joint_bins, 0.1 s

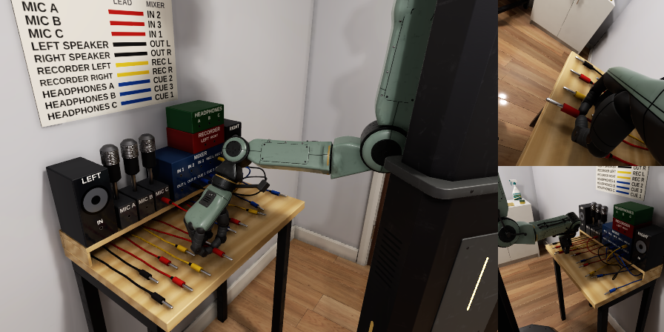R joints -56 -4 90 33 -72 -71, 196 375 21, 2 -3 -100, -51 86 -4, 0, tips 22 45 128, 25 65 130, 8 54 76, -14 51 68. Torso joints 789. Base. Camera -464 469 539, 88 -25 -39, -27 -96 2

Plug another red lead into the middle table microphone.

121 123 137 116 135 157 0 128 128 128 128 128 128 128 128 128 128 128 128 128 128 128 128
